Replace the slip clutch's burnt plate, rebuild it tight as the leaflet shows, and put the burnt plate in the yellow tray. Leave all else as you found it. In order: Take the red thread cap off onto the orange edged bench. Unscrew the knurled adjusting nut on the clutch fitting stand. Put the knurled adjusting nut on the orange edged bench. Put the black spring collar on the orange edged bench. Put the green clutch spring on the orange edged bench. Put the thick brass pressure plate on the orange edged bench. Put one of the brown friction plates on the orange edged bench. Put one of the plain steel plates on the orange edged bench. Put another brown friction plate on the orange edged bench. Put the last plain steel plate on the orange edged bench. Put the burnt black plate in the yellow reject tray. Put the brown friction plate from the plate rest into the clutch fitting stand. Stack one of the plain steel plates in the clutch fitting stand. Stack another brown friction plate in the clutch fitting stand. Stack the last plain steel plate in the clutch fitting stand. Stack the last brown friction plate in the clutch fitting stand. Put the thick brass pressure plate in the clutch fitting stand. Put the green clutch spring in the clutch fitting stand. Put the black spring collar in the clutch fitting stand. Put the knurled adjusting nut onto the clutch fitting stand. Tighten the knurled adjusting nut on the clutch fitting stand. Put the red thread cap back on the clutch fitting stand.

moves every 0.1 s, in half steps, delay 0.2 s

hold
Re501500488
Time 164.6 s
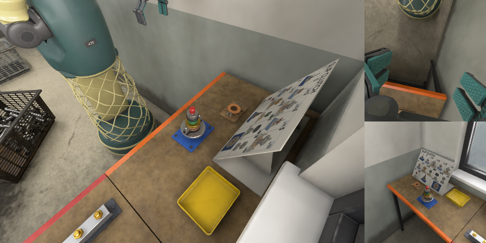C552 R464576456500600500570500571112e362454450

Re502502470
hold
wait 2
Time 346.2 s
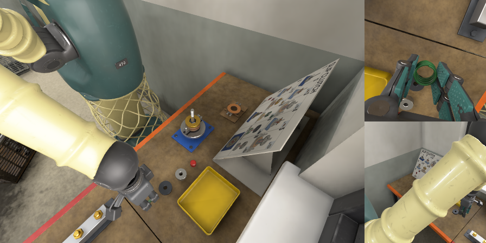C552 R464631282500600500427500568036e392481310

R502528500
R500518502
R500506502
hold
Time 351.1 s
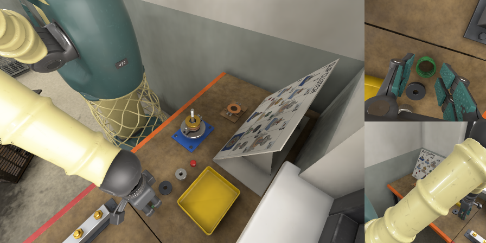C552 R465633281500600500427500568050e393482310

R525458550500500500503
R534462564
R540464570500500500503
R544464573
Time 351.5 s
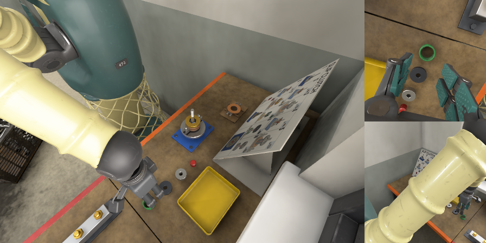C552 R468625287501600500427501568056e393477315

R544464575
R542466575502500500503
R536470574502500500506
R536470574
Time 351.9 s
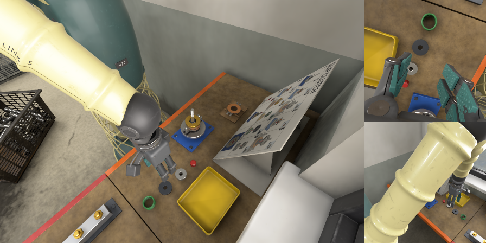C552 R479616304501600499427501568062e400470327

R538466572
R538464570500500500503
R538466568502500500505
R540470570
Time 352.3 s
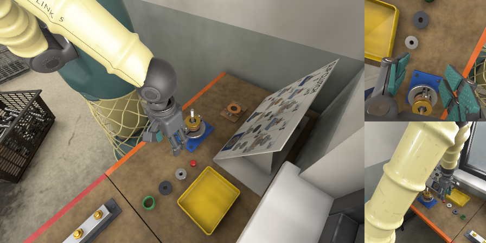C552 R487609321500600500427501568068e404465338

R542476569
R538486564500500500500
R533494560
R529500552
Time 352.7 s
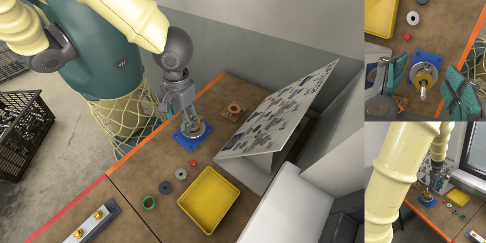C552 R496603336500600500427500568070e409462346

R525506544
R520516529
R511524517
R504530508
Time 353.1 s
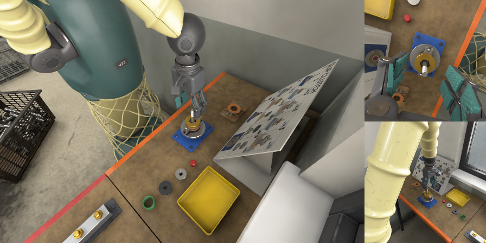C552 R501603346500600500427500568070e414462351

R500534502
R500534502
R500534502
R498534500
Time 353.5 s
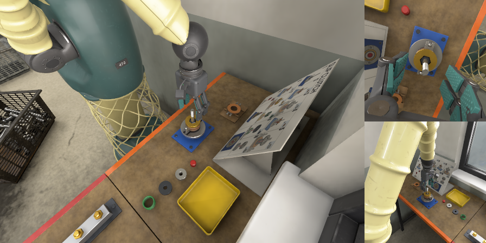C552 R503609348500600500427500568070e419465351

R496530498
R496522498
R498514500
hold
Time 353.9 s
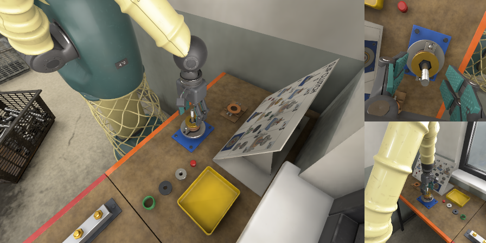C552 R502617348500600500427500568070e425468350

hold
R500500500
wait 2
R500502500
R500506500500500500503
R500510502500500500503
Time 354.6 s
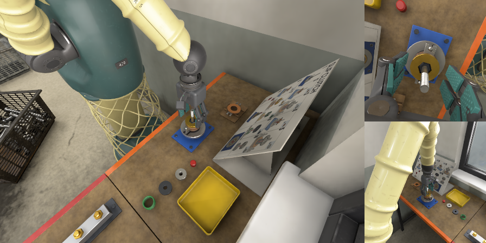C552 R502619348500600500427500568070e425468350

R502514502500500500503
R502516502500500500495
R502516502
R502510500
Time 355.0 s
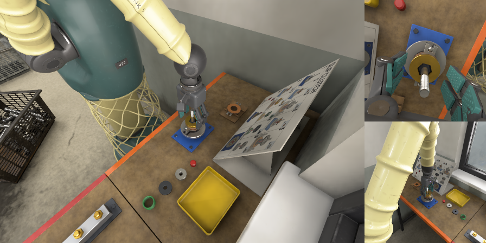C552 R502622348500600500427500568070e428470350

R502504500
hold
R500500500500500500481
hold
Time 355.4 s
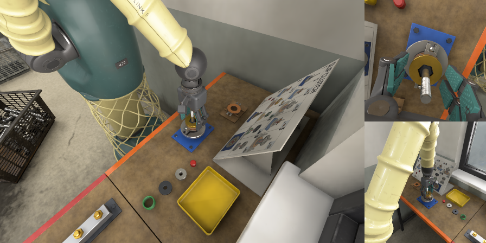C552 R503623348500600500427500568068e429471350

hold
hold
hold
R500500500500500500504
hold
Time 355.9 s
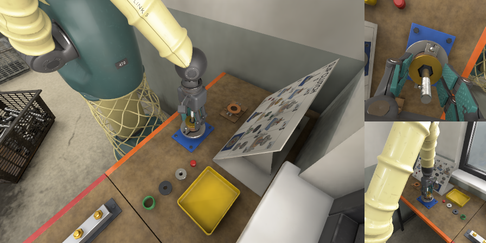C552 R503623348500600500427500568056e429471350

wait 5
R500498500
R498494500
R498490502
R500488502
R500488500
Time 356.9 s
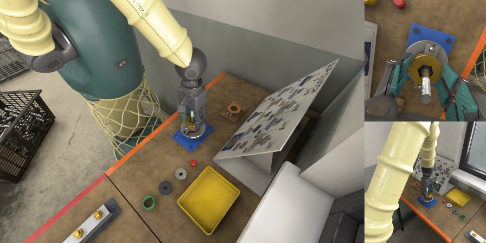C552 R503623348500600500427500568056e428470350

R500486500
R502486500
R500488500
R500488500
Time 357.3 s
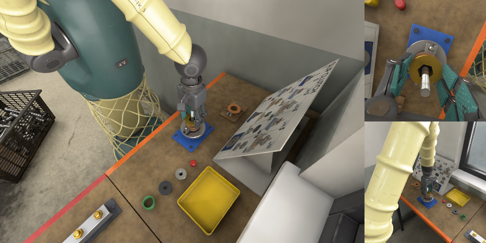C552 R503620348500600500427500568056e426469350

R500486500
R500486500
R500488500
R500488500
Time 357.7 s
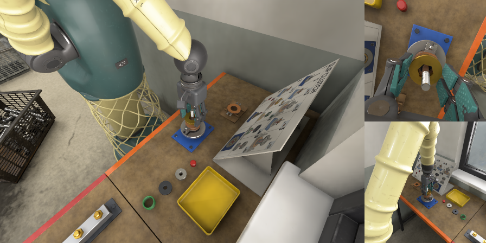C552 R503617348500600500427500568056e424468350

R500488500
R500486500
R500486500
R500486502
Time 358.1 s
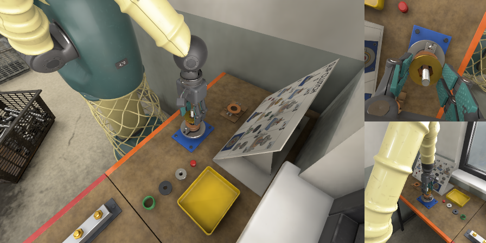C552 R503615348500600500427500568056e423467350

R502486502
R502488500
R500490500
R500490500
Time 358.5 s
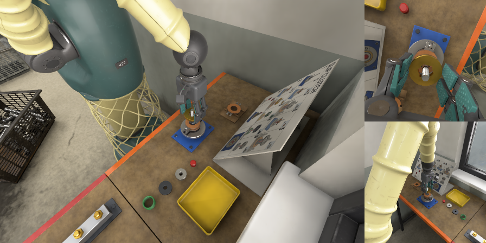C552 R503612348500600500427500568056e421466350

R500488500
R500488500
R498488500
R500488500
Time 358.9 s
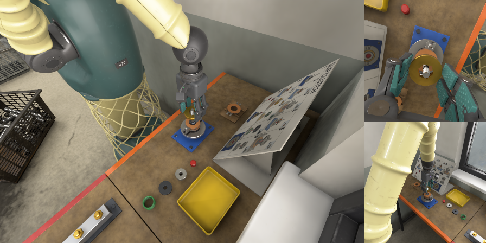C552 R503610348500600500427500568056e420465351

R502488502
R502488502
R500488500
R500486500
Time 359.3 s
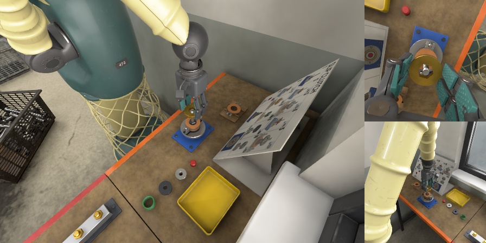C552 R503608348500600500427500568056e418464351

R500486500
R500488500
R500490502
hold
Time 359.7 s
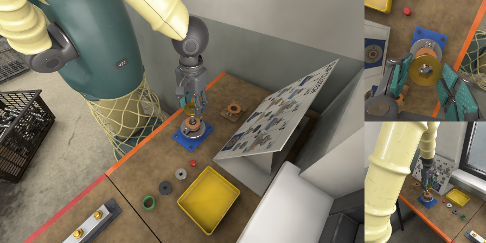C552 R503605348500600500427500568056e416463351

R500496500
R500498500
hold
hold
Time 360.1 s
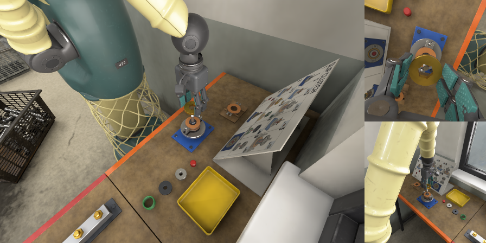C552 R503604348500600500427500568056e416463351

R496498498
R490496491
R481494481
R472496472
R460500462
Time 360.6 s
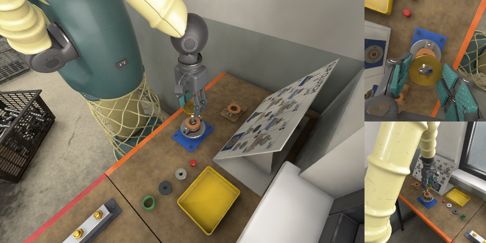C552 R501603346500600500427500568056e414463350

R453504453
R451512449
R449520445
R447530447
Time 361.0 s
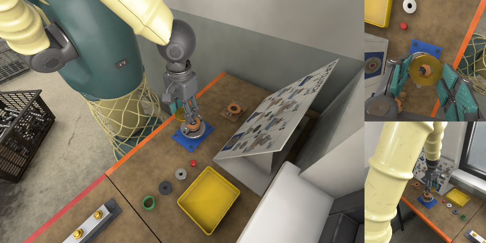C552 R494604339500600500427500568056e408462346

R445532447
R445534449
R447536447
R449538445
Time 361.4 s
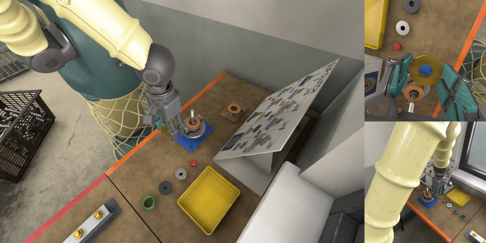C552 R480611325500600501427500568056e400464336

R449538443
R447536445
R445534447
R445532447
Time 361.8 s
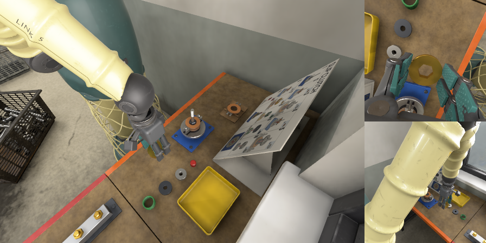C552 R470619314500600501427500568056e397467330

R447532447
R455534453
R464536464
R477538477
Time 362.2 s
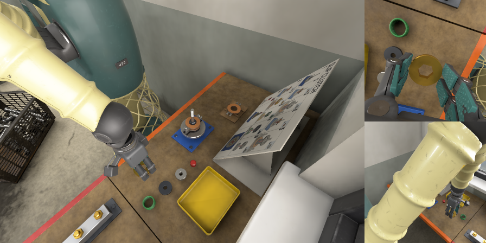C552 R458626302501600501427500568056e391471322

R491538487
R498536496
R500534500
R498524502
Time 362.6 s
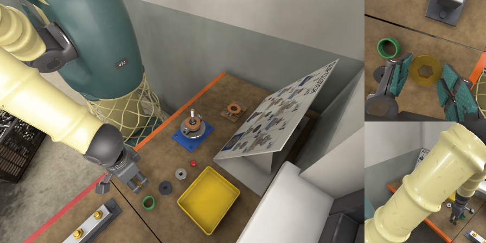C552 R453635296500600501427500568056e392475317

R498512502
R500506502
hold
hold
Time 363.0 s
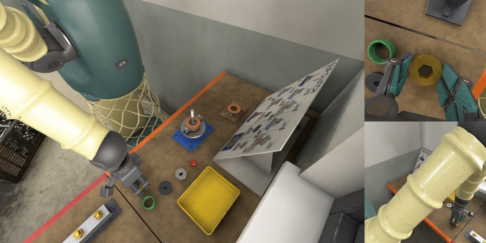C552 R452641296500600500427500568056e397478315

hold
hold
hold
hold
R500500502
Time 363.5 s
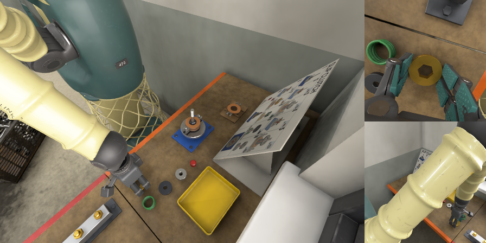C552 R452641296500600500427500568056e397478315

R500502502
hold
R500502500
R500502502
hold
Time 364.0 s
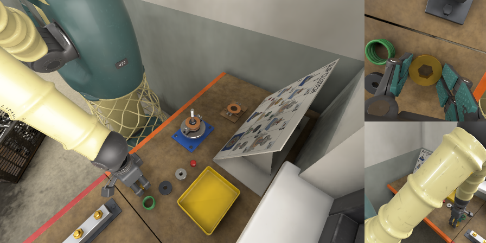C552 R452642296500600500427500568056e398479315

R502500502
hold
R500502500
hold
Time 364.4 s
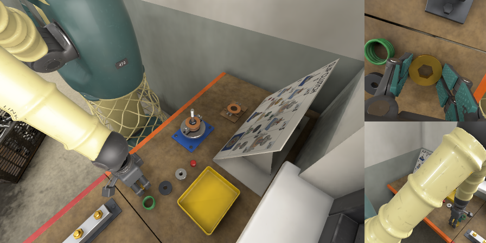C552 R453642297500600500427500568056e398479315

R500498500
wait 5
R500500500500500500514
R500500500500500500512
hold
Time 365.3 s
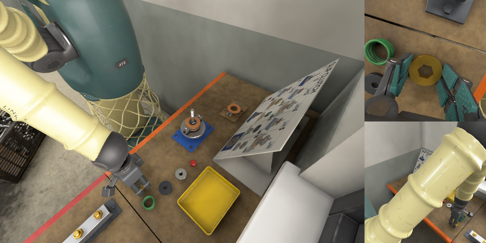C552 R453642297500600500427500568056e398479315

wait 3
R500498502
hold
R500496500
hold
hold
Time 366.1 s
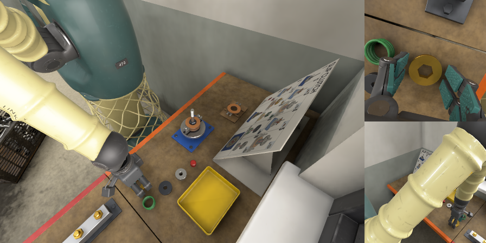C552 R453642297500600500427500568068e398479315

hold
R500490502
R500480502
R500468502
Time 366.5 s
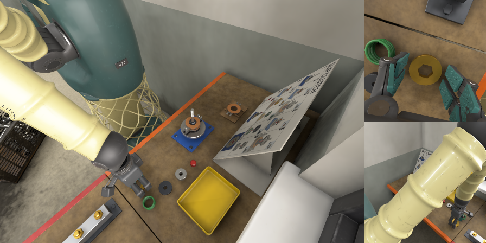C552 R452641297500600500427500568068e397478315

R500458502
R502450504
R508448508
R521452523
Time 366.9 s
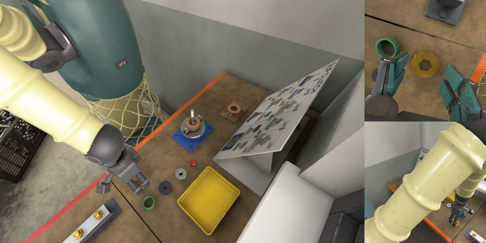C552 R452634297500600500427500568068e393475317

R534458538
R545464551
R551466557
R555464559
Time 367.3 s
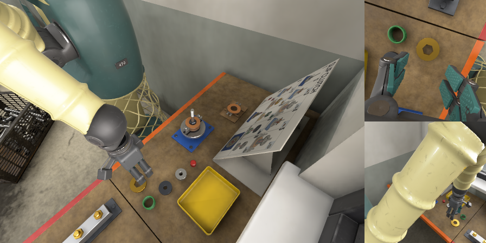C552 R459623305500600500427500568068e390469325

R558462562
R560462562
R563464558
R561464556
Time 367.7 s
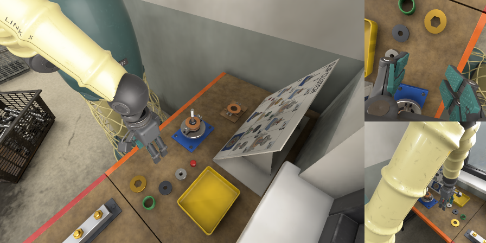C552 R472615318500600500427500568068e397464334

R559464556
R557464557
R555468557
R553476555
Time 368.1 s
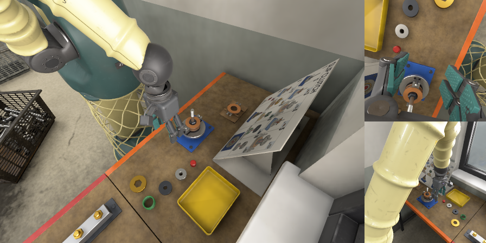C552 R484608329500600500427500568068e401463340

R549486551
R545492547
R544496543
R536504534
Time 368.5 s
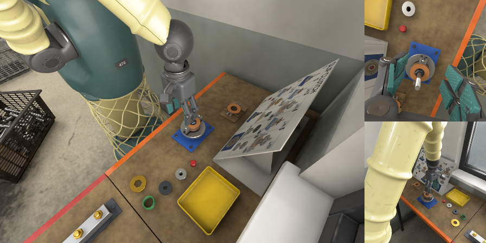C552 R496603342500600500427500568068e410462349

R525514525
R513522513
R506528504
R502532502
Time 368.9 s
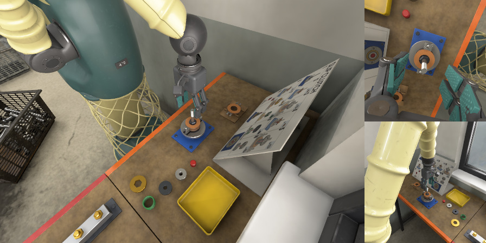C552 R502605347500600500427500568068e415463351

R500534502
R500534500
R500534500
R500534498
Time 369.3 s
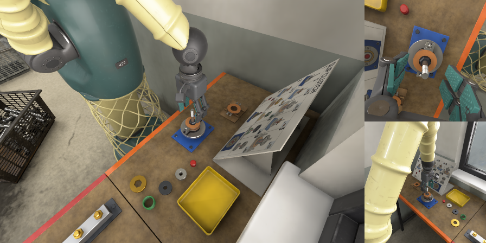C552 R502613348500600500427500568068e422466351

R500534498
R500534500
R498530500
R498522500
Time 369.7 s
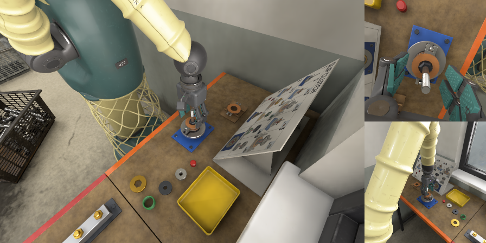C552 R502621347500600500427500568068e427469350

R500512500
R500506500
hold
hold
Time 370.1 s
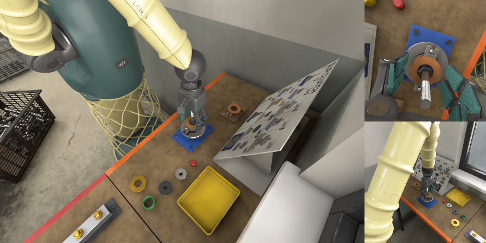C552 R502624347500600500427500568068e429471349

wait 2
R500502502500500500503
R500506502500500500503
R500508502500500500503
R500508502500500500495
R500506502
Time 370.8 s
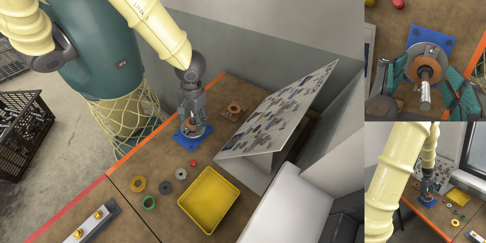C552 R502625347500600500427500568071e430471349

hold
hold
R500498502500500500483
hold
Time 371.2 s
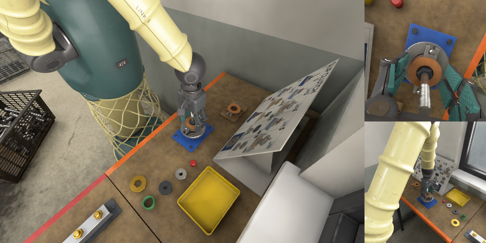C552 R502626348500600500427500568066e431472349

R500500500
hold
hold
hold
hold
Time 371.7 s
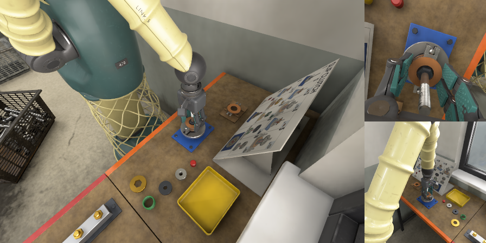C552 R502626348500600500427500568055e430472349

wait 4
R500496500
R500494500
R500494500
R500492500
R500490500
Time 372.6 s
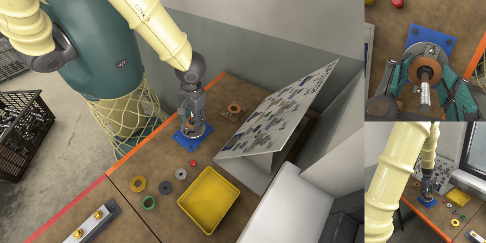C552 R502625348500600500427500568055e430471349

R500488500
R500486500
R500488498
R500490500
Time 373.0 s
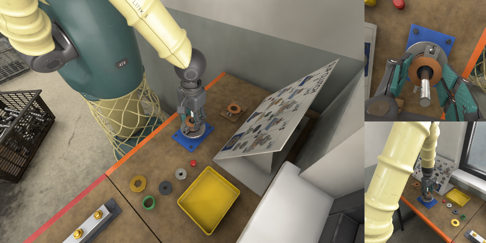C552 R502623348500600500427500568055e428470350

R500488500
R500488500
R500488502
R500488502
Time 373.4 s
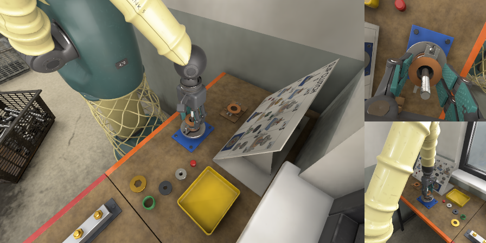C552 R502620347500600500427500568055e426469350

R502488502
R502488500
R500488500
R498488502
